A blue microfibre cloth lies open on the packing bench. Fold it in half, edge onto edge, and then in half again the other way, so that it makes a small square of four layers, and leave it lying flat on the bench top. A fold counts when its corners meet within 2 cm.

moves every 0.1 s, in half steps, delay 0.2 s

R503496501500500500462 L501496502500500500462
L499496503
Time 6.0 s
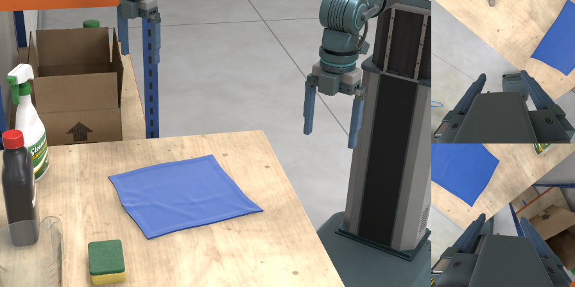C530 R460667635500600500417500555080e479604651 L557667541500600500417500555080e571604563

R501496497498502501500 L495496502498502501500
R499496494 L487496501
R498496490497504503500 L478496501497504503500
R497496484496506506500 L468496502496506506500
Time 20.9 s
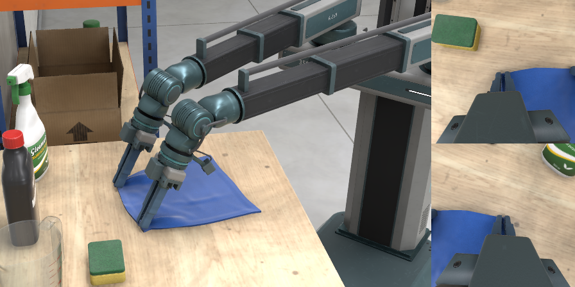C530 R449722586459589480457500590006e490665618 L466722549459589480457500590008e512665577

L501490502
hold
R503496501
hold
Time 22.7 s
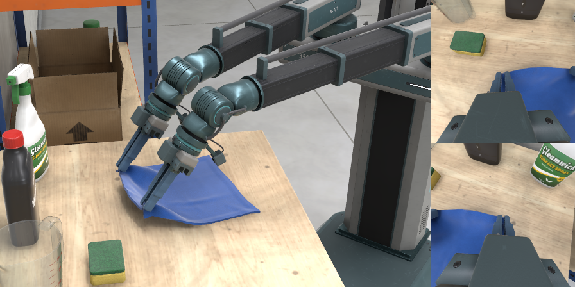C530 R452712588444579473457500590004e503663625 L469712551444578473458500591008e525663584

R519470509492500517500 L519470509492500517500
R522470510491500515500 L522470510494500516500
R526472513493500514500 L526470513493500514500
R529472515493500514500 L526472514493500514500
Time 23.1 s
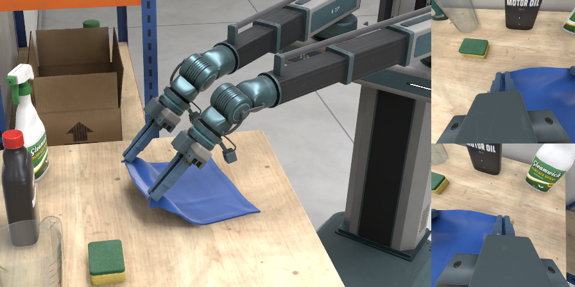C530 R456706589435570469457500590004e512663630 L473706552435570469457500591008e534663588

R531472514495500513500 L527474516494500511500
R531474514494500511500 L529476515494500511500
R529478515496502511500 L530476513496500511500
R531480514497500508500 L532480512495500509500
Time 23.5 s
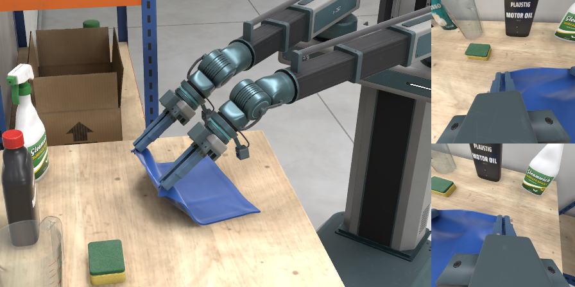C530 R463701593428561466457500590004e521663636 L480701556428561466458500591008e544663594

R532482512497500508500 L532482512496500506500
R529484515496500506500 L531484514497500508500
R527488516498500505500 L528486514
R528490514499500503500 L526488514497500503500
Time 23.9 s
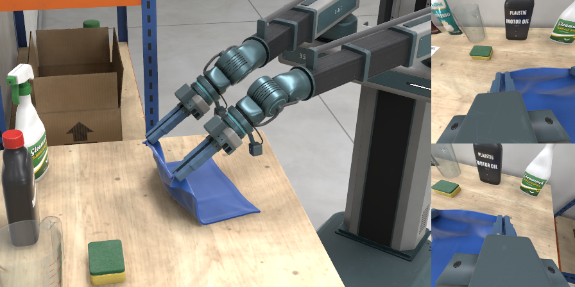C530 R469698595425556465457500590004e529663640 L485698558425556465457500591008e552663598

R526490513499500503500 L524490513499500503500
R523492512 L523492512
R520494511 L520494511
R517494508 L518494510498500501500
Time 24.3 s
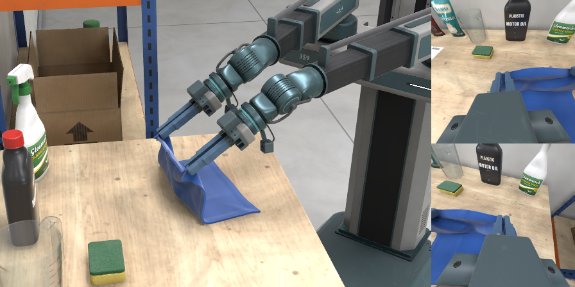C530 R474696598424553464457500590004e534663643 L491696561423553464457500591008e558663601

R514494507500500500500 L515494509
R514496507 L513496505500500500500
L511496504
R506496504 L506496504
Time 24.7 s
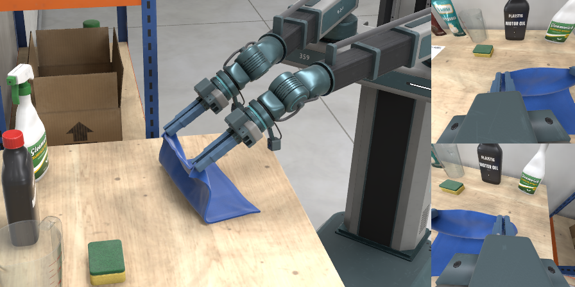C530 R477696600424553464457500590004e537663645 L494696563423553464458500591008e561663603

L503496503
hold
hold
hold
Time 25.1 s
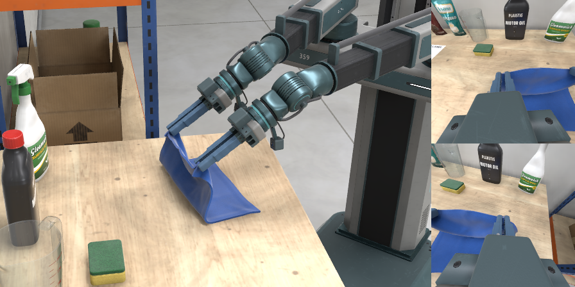C530 R478696600424553464457500590004e538663645 L495696563423553464458500591008e562663603

hold
hold
R502496504
hold
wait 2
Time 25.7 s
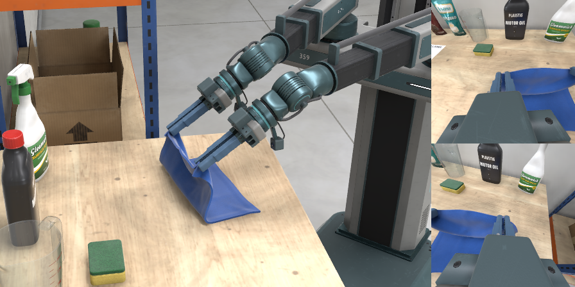C530 R478696600424553464457500590004e538663645 L495696563423553464458500591008e562663603

R503496503 L503496503
R506496504 L506496504
R511496504 L511496504
R513496505 L514496507
R519496507 L518496510
R522496510 L520496511
